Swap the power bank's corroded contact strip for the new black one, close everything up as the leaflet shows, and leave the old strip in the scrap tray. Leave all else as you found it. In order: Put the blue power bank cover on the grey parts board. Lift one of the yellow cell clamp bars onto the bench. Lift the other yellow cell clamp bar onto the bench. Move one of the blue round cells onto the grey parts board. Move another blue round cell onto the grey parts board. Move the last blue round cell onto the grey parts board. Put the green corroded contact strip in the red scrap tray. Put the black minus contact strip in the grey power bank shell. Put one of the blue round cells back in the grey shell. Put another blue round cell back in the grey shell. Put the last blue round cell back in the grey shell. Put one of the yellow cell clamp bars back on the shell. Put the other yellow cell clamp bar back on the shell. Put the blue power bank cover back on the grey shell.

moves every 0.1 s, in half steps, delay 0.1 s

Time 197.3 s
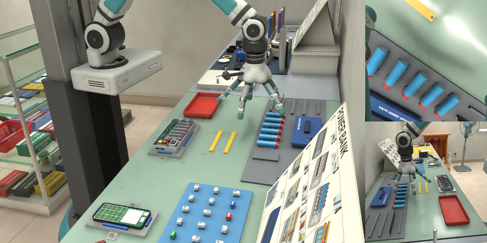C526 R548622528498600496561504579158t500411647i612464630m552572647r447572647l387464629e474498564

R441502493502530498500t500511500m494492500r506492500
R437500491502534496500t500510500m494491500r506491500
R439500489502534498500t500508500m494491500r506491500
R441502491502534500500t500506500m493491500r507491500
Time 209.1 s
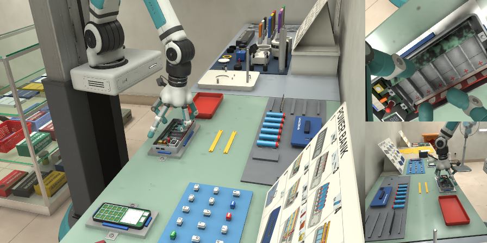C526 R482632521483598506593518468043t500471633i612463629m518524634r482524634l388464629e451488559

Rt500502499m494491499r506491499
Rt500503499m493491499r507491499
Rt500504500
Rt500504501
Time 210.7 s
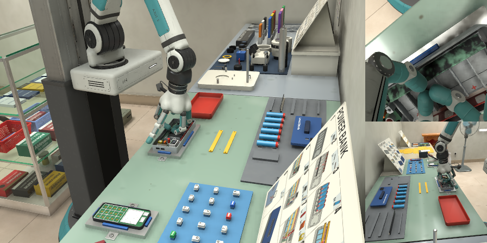C526 R480638522481598507593521468007t500488632i609464632m507509632r493509632l391465633e454490556

R492500503l497499498
R492500503i504499496l497499498
Ri504499496
Rt500500502i503499497m499499501r501499501
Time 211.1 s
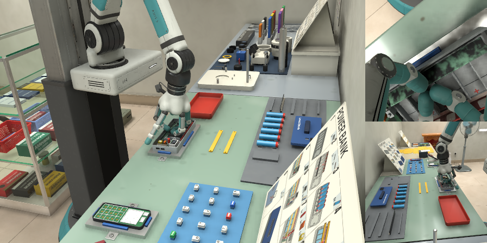C526 R480638523481598507593520468007t500490631i610464632m507509632r493510632l389464631e454490556

Rt500503501m497497500r503497500
Rt500504501m497496500r503496500
R496498500t500504501m496496500r503496500
R496494500t500499500m498499500r504495501
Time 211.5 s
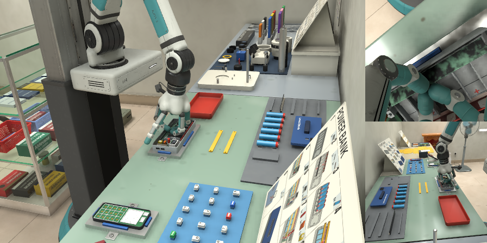C526 R480638523481598507593520468002t500493633i610464632m507507634r493507634l387463629e453490556

R498486502t500501498m498499497r502499497l501501501
R498478502t500503496i500501500m496497495r503498495l504501504
R500474500t500506497i496502504m495496496r504497495l506502505
R502472498i494502505l506502505
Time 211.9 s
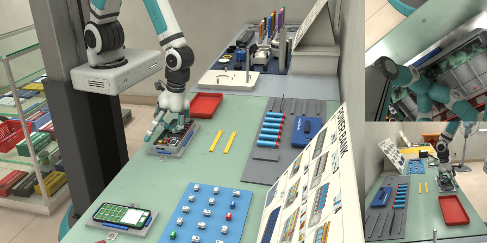C526 R480634523481598507593520468000t500494631i608465634m506506632r494506632l390464632e451488558

R502482498i494502504l506502505
R500494500i495501504l506502505
Ri495501503l506502504
R498498500i494502504l506502504
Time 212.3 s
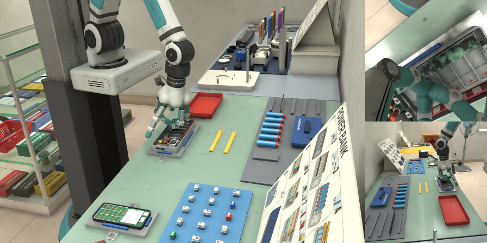C526 R480631523481598507593520468000t500495632i601467639m506506633r494506633l397466637e450487560

R498500500i496501503l505502503
R502510498t500501498i502500499m497499497r503499497l499500500
R504520498t500496500i509497493m499502499r501502499l492498494
R504522500t500493500m501504499r499504499l487496490
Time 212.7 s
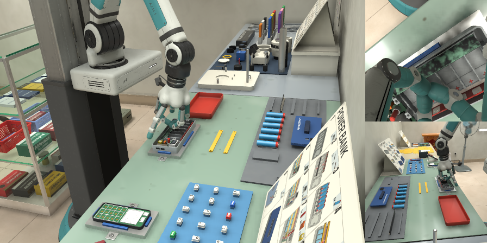C526 R481633522480598507593521468000t500494632i600468640m506506633r494506633l400467639e452488558

R502520502t500494501i513496489m501504500l489496491
R498516502i513496489
R496512500
R494506501i506498495
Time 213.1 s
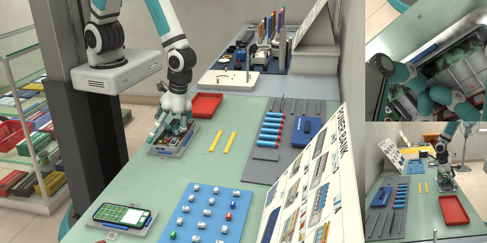C526 R481638523481598507593521468008t500488632i610465632m507510633r492509632l388463630e454490556

R494504501
Rr500501501
hold
Rm500502502
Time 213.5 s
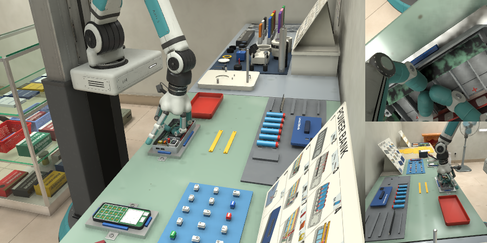C526 R481638523481598507593520468007t500488632i613463629m507509632r493509632l388463630e454490556

Rt500499501
Rr500502502
R492502503
R490502503
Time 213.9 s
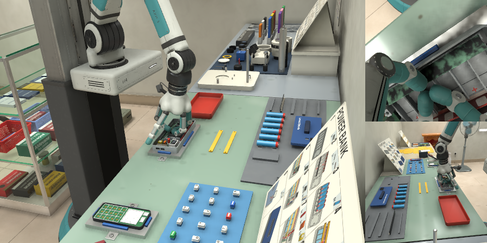C526 R481638523481598506593520468008t500488632i613463629m507509632r493509632l388463630e454490556

R490502505m501502502
R490502505
Rt500498502r500502501
hold
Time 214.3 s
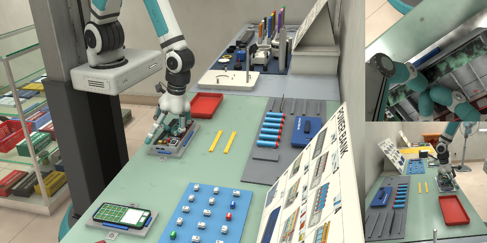C526 R480638523481598506593520468008t500489632i613463629m507510633r493511633l388463630e453490556

Rt500497503
hold
Rt500499502m499499501r501499500
Rt500504501m497496500r503496500
Rr503495500
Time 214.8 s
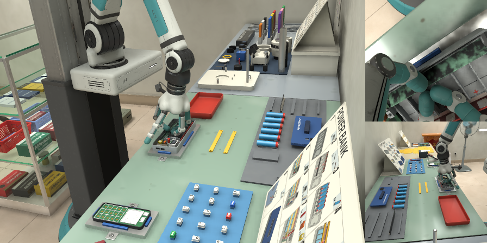C526 R480638523481598507593520468006t500490632i613463629m507509633r493510633l388463630e453490556

Rt500504501m497495500
Rt500504500m495495501r505495501
Rt500501499i499500501m498499498r502499498
Rt500503496i495501505m497498495r503497495l504501503
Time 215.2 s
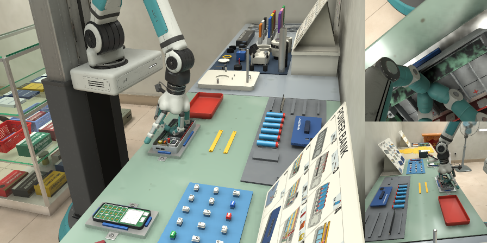C526 R480637523481598506593520468001t500493633i613463629m506506635r493507635l388463630e453489556

Rt500503496i494502505m496498494r504497494l506502505
R494502502i494502505l506502505
R494498502t500502499i494502505m496497497l506502505
R494496502i494502505l506502505
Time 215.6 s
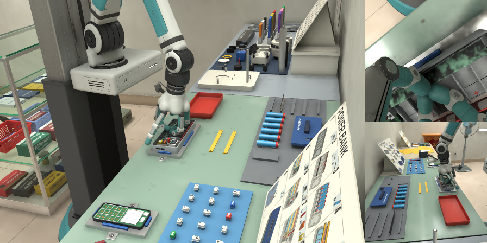C526 R479638523481598506593520468001t500494631i607465634m506507633r494507633l394465635e453490556

R492494503i494502505l506502504
R492494503i494502504l506502504
R494492501i494502504l506502504
R496490500l506502504
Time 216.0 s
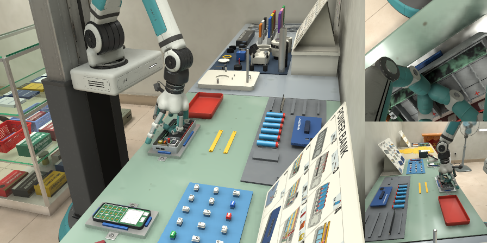C526 R479636523481598507593520468001t500493631i599468640m506507633r494507634l402468640e452489557

R498486500i495502503l507502504
R502480500l506502503
R504476498i496501502
R504484498i497501502l504502502
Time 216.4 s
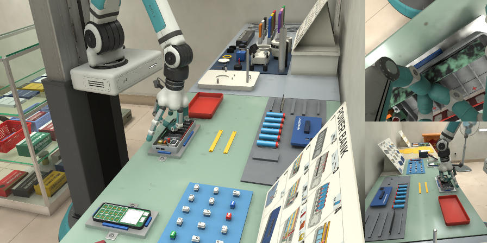C526 R479632523481598507593520468001t500494631i594469643m506507633r494507633l408470644e450487559

R500494500i497501501
Rt500501500m497497497r503497497
Ri501500499l498499499
R500496502l496499498
R507480513i503499498l495498497
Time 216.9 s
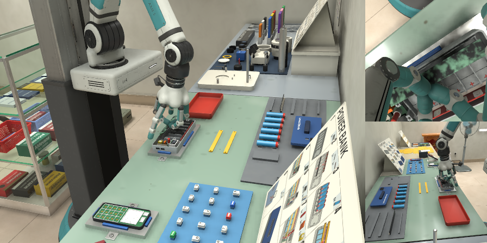C526 R479632523481598507593521468001t500494631i592470644m506507633r494507633l409471644e450487560

R516466529
R528472552i502499499
R540488571502500502500l498499499
R545498580
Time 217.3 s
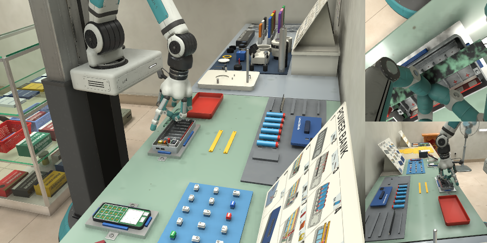C526 R485627532480598506593521468001t500494631i595469642m506507633r493507633l405469642e449485567

R547500582
R547500584
R548500588
R550498590
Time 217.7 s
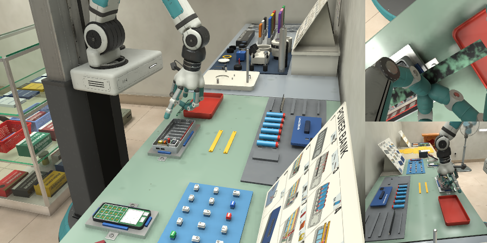C526 R495627551479598507592522468001t500494631i596469642m506507633r493507633l404468641e453485573

R551498586502500500500
R547508576
R536522565
R521538540
